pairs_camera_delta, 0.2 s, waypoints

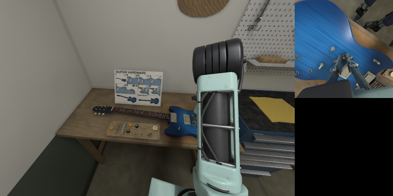R 334 173 729, -1 75 66, -76 42 -49, 16. Base. Head 15 42. Camera 687, 0 -74 -67

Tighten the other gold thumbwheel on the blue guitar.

position x=+0 y=+0 z=+1 rotation rx=+0.3 ry=+1.2 rz=+0.7 grip=-8 | base forward=+0 left=+0 turn_left=+0.0
